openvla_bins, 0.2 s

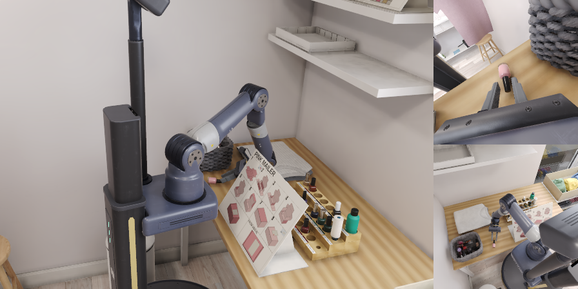R 33 154 1979, -86 41 30, 11 -43 90, 28. Base. Camera 1034, 4 -90 -44

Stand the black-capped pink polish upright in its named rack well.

125 131 130 128 128 128 65 128 128 128
